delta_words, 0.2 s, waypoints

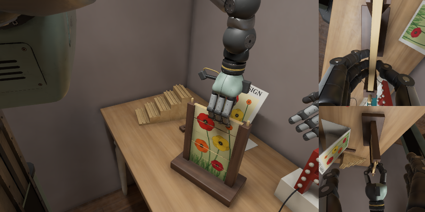R 352 270 413, -50 79 36, -58 0 -82, 126, tips 0 -75 145, 23 74 147, 0 74 147, -23 74 147. L 194 358 515, -1 100 -3, 69 3 73, 7, tips 0 14 145, 23 -11 146, 0 -11 147, -23 -10 148. Base. Camera 1399, 0 53 85, 100 0 0

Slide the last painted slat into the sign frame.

R right 0 tipaway 0 L left 1 down 2 tipaway 0 close 7t500486493i500508497m500509496r500510496 B500500500
